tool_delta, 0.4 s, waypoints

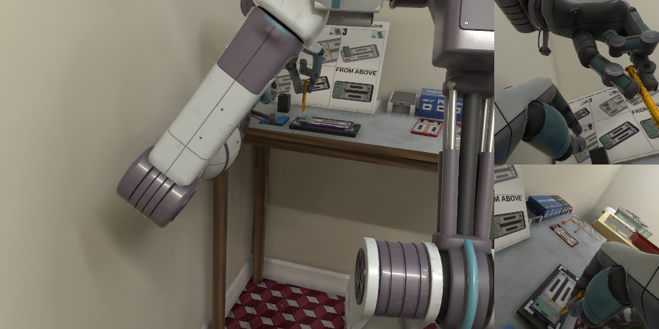R 168 315 1394, 8 100 -1, 98 -8 -17, 0, tips 21 46 153, 25 69 155, 9 56 79. L 85 350 1494, 44 36 82, 4 91 -42, 0, tips 22 -45 154, 25 -71 155, 9 -55 93. Base. Camera 1254, 1 37 93, 100 -3 0

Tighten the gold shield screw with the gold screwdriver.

R501500502499498519500t504518494i503483494m500500500 L500501501500499501501t500500500i500500501m500500500 B500500500
